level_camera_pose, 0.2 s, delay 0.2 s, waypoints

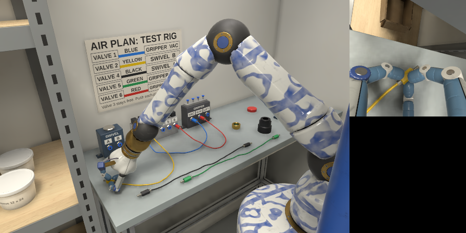R -242 525 658, -57 82 11, -23 -28 93, 10, tips 0 -15 131, 8 4 128, -12 9 132. Base. Camera 532, -2 41 91, 100 5 0
R439631415443582511477472593010t500500500i500500500m500500500 B500500500

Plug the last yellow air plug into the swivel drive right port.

R439629415444582510476472593000t500504498i502501503m505494496
